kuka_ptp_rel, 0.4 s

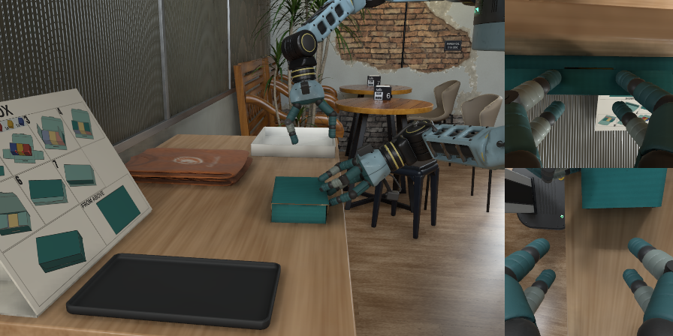R joints 97 33 -125 90 113 -58 43, 453 -134 133, -18 17 -97, 98 5 -18, 75, tips 19 -46 131, 19 46 131, -19 46 131, -19 -45 131. L joints 1 14 -65 95 -53 -68 -5, 412 20 45, 86 5 -50, -6 100 0, 53, tips 18 34 131, 19 -35 131, -19 -35 131, -19 34 131. Torso joints 822. Base. Camera 430 1025 354, 14 -96 -25, -99 -15 -1

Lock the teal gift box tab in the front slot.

R: PTP_REL {A1 0.05, A2 0.02, A3 -0.02, A4 0.12, A5 -0.05, A6 0.03, A7 0.10}
R: GRIP(107.6)
R: SET_thumb({thumb_x 0.2, thumb_y -17.1, thumb_z 0.2})
R: SET_index({index_x 0.0, index_y 20.5, index_z 0.2})
R: SET_middle({middle_x 0.0, middle_y 20.3, middle_z 0.1})
R: SET_ring({ring_x 0.0, ring_y -21.5, ring_z -0.2})
L: PTP_REL {A1 -1.58, A2 0.78, A3 -0.83, A4 2.36, A5 -1.15, A6 -1.47, A7 -0.16}
L: GRIP(90.1)
L: SET_thumb({thumb_x 0.7, thumb_y 21.9, thumb_z -0.7})
L: SET_index({index_x 0.0, index_y -24.3, index_z -1.0})
L: SET_middle({middle_x 0.0, middle_y -21.5, middle_z -0.6})
L: SET_ring({ring_x 0.0, ring_y 21.8, ring_z -0.2})
